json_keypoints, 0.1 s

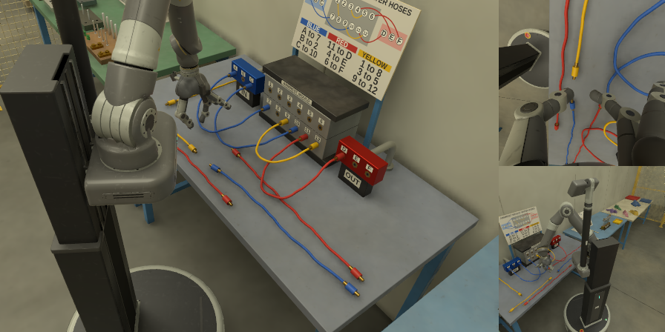R 217 398 129, 8 -9 -99, 78 63 0, 28, tips 0 -27 175, 30 122 159, 0 25 178, -30 125 157. Base. Camera 228 -830 1026, 11 73 -67, 99 -11 5
{"arm": {"points": [208.2, 409.1, 248.4, 198.7, 382.8, 129.3, 236.1, 413.1, 129.3], "thumb": [0.0, -26.7, 175.5], "index": [30.3, 122.3, 159.2], "middle": [0.0, 24.7, 177.9], "ring": [-30.3, 124.9, 156.8]}, "base": [0.0, 0.0, 0.000]}

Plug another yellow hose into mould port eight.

{"arm": {"points": [186.9, 418.2, 211.9, 173.0, 393.2, 92.9, 213.2, 419.7, 92.4], "thumb": [0.0, -27.5, 175.3], "index": [30.3, 125.2, 156.4], "middle": [0.0, 25.6, 178.6], "ring": [-30.3, 124.1, 156.9]}}
